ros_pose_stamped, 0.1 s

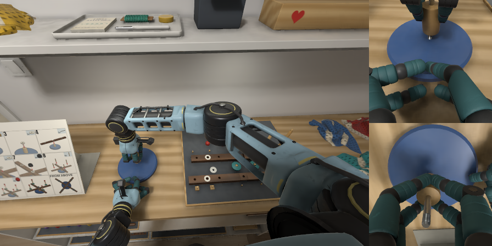R 522 14 72, 3 1 -100, -90 43 -2, 0, tips 20 -4 128, 19 6 128, -19 6 129, -19 -9 130. L 446 43 33, 84 -31 -45, -35 -94 0, 0, tips 2 -1 132, 19 -13 106, -19 -13 105, -19 13 105. Base. Head -24 46. Camera 126 -32 624, 64 -28 -72, -41 -91 0
right_pose: {position: {x: 0.5215, y: 0.0137, z: 0.0722}, orientation: {x: -0.535, y: 0.845, z: -0.004, w: 0.017}}
right_gripper: {position: 0.0000}
right_thumb: {thumb_x: 0.0203, thumb_y: -0.0043, thumb_z: 0.1279}
right_index: {index_x: 0.0186, index_y: 0.0059, index_z: 0.1285}
right_middle: {middle_x: -0.0186, middle_y: 0.0058, middle_z: 0.1286}
right_ring: {ring_x: -0.0186, ring_y: -0.0093, ring_z: 0.1299}
left_pose: {position: {x: 0.4457, y: 0.0427, z: 0.0332}, orientation: {x: 0.837, y: -0.153, z: 0.517, w: 0.093}}
left_gripper: {position: 0.0000}
left_thumb: {thumb_x: 0.0018, thumb_y: -0.0011, thumb_z: 0.1321}
left_index: {index_x: 0.0186, index_y: -0.0126, index_z: 0.1057}
left_middle: {middle_x: -0.0186, middle_y: -0.0127, middle_z: 0.1054}
left_ring: {ring_x: -0.0186, ring_y: 0.0127, ring_z: 0.1054}
base: {forward: 0.0000, left: 0.0000, turn_left: 0.000}
head: {pan: -0.420, tilt: 0.799}

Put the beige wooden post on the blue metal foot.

right_pose: {position: {x: 0.5216, y: 0.0141, z: 0.0719}, orientation: {x: -0.535, y: 0.845, z: -0.004, w: 0.017}}
right_thumb: {thumb_x: 0.0182, thumb_y: 0.0136, thumb_z: 0.1169}
right_index: {index_x: 0.0186, index_y: -0.0226, index_z: 0.1080}
right_middle: {middle_x: -0.0186, middle_y: -0.0226, middle_z: 0.1084}
right_ring: {ring_x: -0.0186, ring_y: 0.0233, ring_z: 0.1076}
left_pose: {position: {x: 0.4467, y: 0.0433, z: 0.0294}, orientation: {x: 0.838, y: -0.153, z: 0.515, w: 0.093}}
left_thumb: {thumb_x: 0.0004, thumb_y: 0.0011, thumb_z: 0.1321}
left_index: {index_x: 0.0186, index_y: -0.0130, index_z: 0.1062}
left_middle: {middle_x: -0.0186, middle_y: -0.0131, middle_z: 0.1056}
left_ring: {ring_x: -0.0186, ring_y: 0.0131, ring_z: 0.1056}
base: {forward: -0.0001, left: 0.0000, turn_left: 0.000}
